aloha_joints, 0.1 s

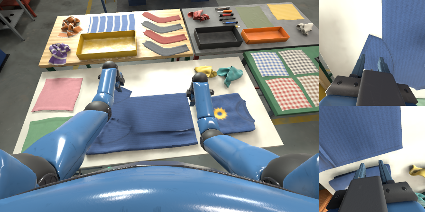R joints -1 20 74 0 -94 -88, 560 -207 883, 0 0 -100, 100 -2 0, 40. L joints 5 38 43 1 -74 -106, 671 263 883, 14 0 -99, -97 19 -13, 40. Torso joints 783. Base. Head 0 62. Camera 94 -1 1690, 47 0 -88, 0 -100 0
[0.085, 0.669, 0.758, 0.015, -1.293, -1.851, 0.42, -0.020, 0.356, 1.286, -0.002, -1.641, -1.536, 0.43, 0.783, 0.000, 0.000, 0.000, 0.000, 1.079]

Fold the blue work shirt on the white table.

[0.086, 0.671, 0.767, 0.016, -1.303, -1.851, 0.53, -0.020, 0.359, 1.293, -0.002, -1.652, -1.535, 0.43, 0.779, 0.000, 0.000, 0.000, 0.000, 1.078]
